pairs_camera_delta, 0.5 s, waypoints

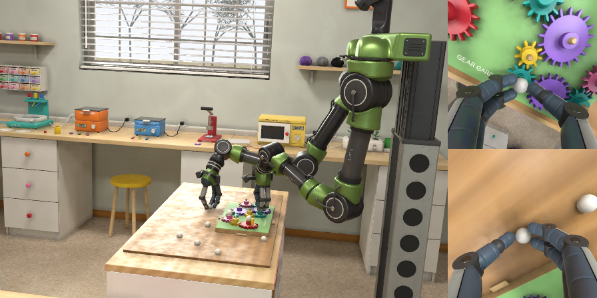R -59 231 2116, -4 98 20, 64 -13 76, 18, tips 0 -19 145, 12 16 147, -12 18 146. L 142 221 1988, -5 98 20, -31 -21 93, 13, tips 0 15 146, 12 -15 146, -12 -14 146. Base. Camera 1434, 4 -98 -20

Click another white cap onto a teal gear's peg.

R: position x=+24 y=-14 z=-4 grip=-18 thumb thumb_x=+0 thumb_y=+9 thumb_z=-3 index index_x=+0 index_y=-7 index_z=-1 middle middle_x=+0 middle_y=-6 middle_z=-2 | L: position x=-11 y=-16 z=-29 rotation rx=-0.1 ry=+0.5 rz=+0.0 grip=+16 thumb thumb_x=+0 thumb_y=+8 thumb_z=+0 index index_x=+0 index_y=-7 index_z=+0 middle middle_x=+0 middle_y=-8 middle_z=+0 | base forward=+0 left=+0 turn_left=+0.0
